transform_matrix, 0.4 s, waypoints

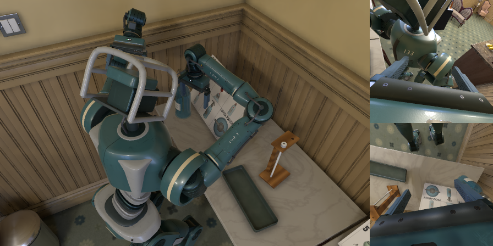R 352 11 1135, 0 0 -100, 0 100 0, 110. L 167 192 1296, -74 -41 -53, -52 85 9, 110. Base. Camera -302 -517 1863, 52 46 -72, 66 -75 -1
right matrix: -1.000 0.001 0.000 0.352 0.001 1.000 0.000 0.011 0.000 0.000 -1.000 1.135; gripper: 0.110
left matrix: -0.412 -0.525 -0.745 0.167 -0.343 0.847 -0.407 0.192 0.844 0.088 -0.529 1.296; gripper: 0.110
base: 0.000 0.000 0.000

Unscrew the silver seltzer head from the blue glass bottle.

right matrix: -0.921 0.362 -0.146 0.390 0.317 0.911 0.263 0.029 0.228 0.196 -0.954 1.071
left matrix: -0.380 -0.755 -0.535 0.248 -0.615 0.638 -0.463 0.145 0.691 0.153 -0.706 1.232
